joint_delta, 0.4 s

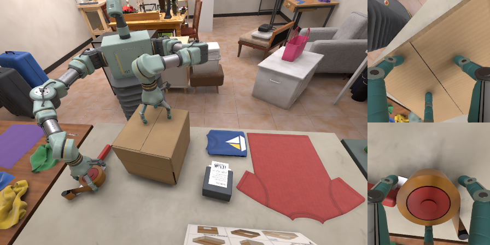R joints 89 32 -112 60 -103 84 -138, 618 -300 834, 0 0 -100, 76 -65 0, 130, tips 0 -74 147, 62 36 147, -63 36 147. L joints 102 22 -87 90 -119 119 86, 513 75 1047, 0 -1 -100, 54 84 -1, 110, tips 0 63 147, 55 -31 146, -55 -32 146. Torso joints 351. Base. Camera 1108 90 1561, -69 13 -71, 25 96 -7

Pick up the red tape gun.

R500499500498500501499488t500506500i494497500m505497500 L494501497501497496502497t500498500i497503500m500501501 B500500500
